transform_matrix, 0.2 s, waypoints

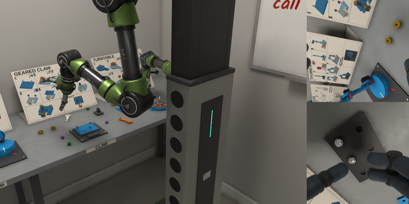R 580 -298 64, 0 0 -100, -89 46 0, 22, tips 0 -20 130, 12 19 131, -12 19 131. L 464 341 232, 80 21 -56, -54 -14 -83, 126, tips 0 75 145, 12 -74 147, -12 -74 147. Base. Camera -733 751 692, 70 -59 -39, -65 -76 -1
right matrix: -0.463 -0.886 -0.003 0.580 -0.886 0.463 0.004 -0.298 -0.002 0.005 -1.000 0.064; gripper: 0.022; thumb: 0.000 -0.020 0.130; index: 0.012 0.019 0.131; middle: -0.012 0.019 0.131
left matrix: 0.255 -0.540 0.802 0.464 -0.967 -0.142 0.212 0.341 -0.001 -0.830 -0.558 0.232; gripper: 0.126; thumb: 0.000 0.075 0.145; index: 0.012 -0.074 0.147; middle: -0.012 -0.074 0.147
base: 0.000 0.000 0.000

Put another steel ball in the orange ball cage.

right matrix: -0.462 -0.887 -0.003 0.600 -0.887 0.462 0.001 -0.290 0.001 0.003 -1.000 0.049
